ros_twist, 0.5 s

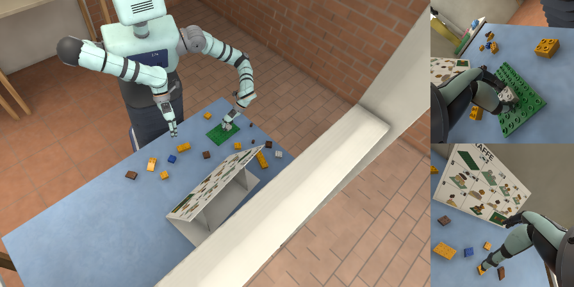R 484 3 246, 0 0 -100, 100 0 0, 81, tips 13 -10 103, 18 89 104, 3 89 105. L 415 306 27, 1 0 -100, -36 93 0, 26, tips 13 -17 104, 17 -56 105, 4 -57 105. Camera 1169 -124 1156, -50 24 -83, 36 93 6

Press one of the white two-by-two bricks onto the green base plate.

right_twist: {linear: {x: -0.001, y: 0.000, z: 0.000}, angular: {x: 0.00, y: 0.00, z: 0.00}}
right_gripper: {position: 0.081}
right_thumb: {thumb_x: 0.000, thumb_y: 0.000, thumb_z: 0.000}
right_index: {index_x: 0.000, index_y: 0.000, index_z: 0.000}
right_middle: {middle_x: 0.000, middle_y: 0.000, middle_z: 0.000}
left_twist: {linear: {x: 0.000, y: 0.000, z: -0.005}, angular: {x: 0.00, y: 0.00, z: 0.00}}
left_gripper: {position: 0.000}
left_thumb: {thumb_x: 0.000, thumb_y: 0.000, thumb_z: 0.000}
left_index: {index_x: 0.000, index_y: 0.000, index_z: 0.000}
left_middle: {middle_x: 0.000, middle_y: 0.000, middle_z: 0.000}
